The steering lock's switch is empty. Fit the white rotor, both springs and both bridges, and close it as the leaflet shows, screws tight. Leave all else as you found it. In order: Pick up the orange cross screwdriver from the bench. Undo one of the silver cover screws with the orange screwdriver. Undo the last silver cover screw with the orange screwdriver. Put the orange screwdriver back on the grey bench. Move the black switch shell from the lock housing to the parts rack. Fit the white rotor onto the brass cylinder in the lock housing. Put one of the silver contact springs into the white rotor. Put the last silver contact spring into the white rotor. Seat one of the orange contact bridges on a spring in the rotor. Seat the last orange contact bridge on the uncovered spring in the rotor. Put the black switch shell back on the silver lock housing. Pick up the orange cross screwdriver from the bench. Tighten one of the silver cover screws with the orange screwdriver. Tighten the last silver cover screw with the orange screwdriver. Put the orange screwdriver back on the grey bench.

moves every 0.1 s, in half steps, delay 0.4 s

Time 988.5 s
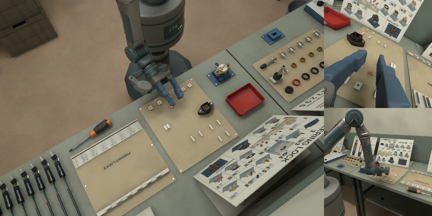C563 R503728366553544427424487437030e471607432

hold
R500498502
hold
hold
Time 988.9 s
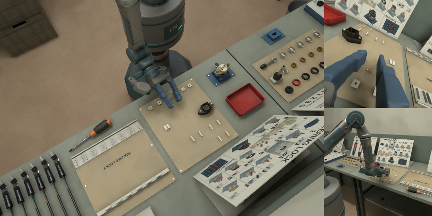C563 R502731365551545426422486438030e471609430

hold
R499510506500502500490
R498522508
R499524506
R497516504
R499508504
hold
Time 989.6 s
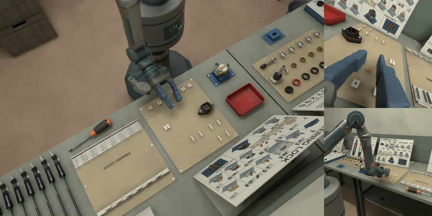C563 R502732366550545426422486439030e471609430

hold
hold
hold
hold
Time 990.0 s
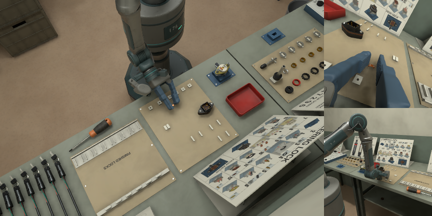C563 R501736366550545426422486439020e471613427

R499500504
R500502502
R500504502
R500506502
R500506502
R500498502
hold
